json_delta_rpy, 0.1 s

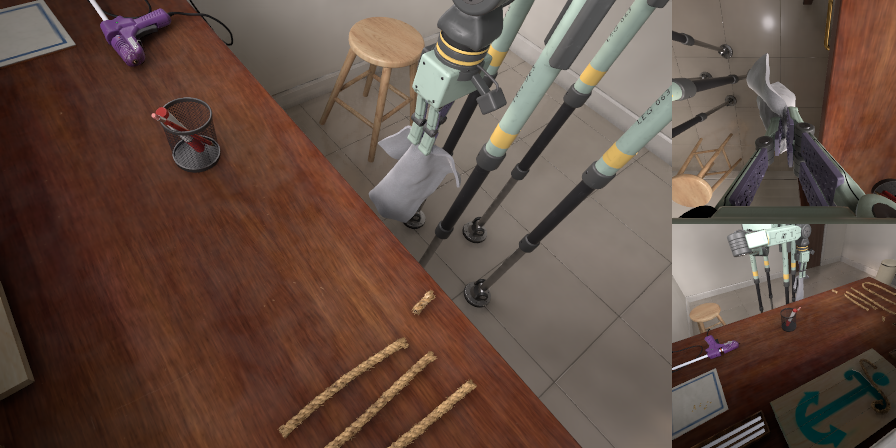R 297 311 870, 0 0 -100, 71 71 0, 5. Camera 409 791 1312, 0 -54 -84, -98 -16 10

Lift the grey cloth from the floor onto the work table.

{}
